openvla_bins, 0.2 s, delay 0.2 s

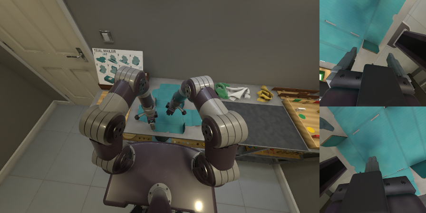R 71 54 874, -20 49 85, 43 -73 52, 0. L -56 117 823, 6 58 81, 19 79 -58, 91. Base. Head 6 58. Camera 859, 0 -53 -85

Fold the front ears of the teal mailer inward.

123 136 144 132 119 116 14 129 132 135 128 133 137 255 128 128 128 128 128
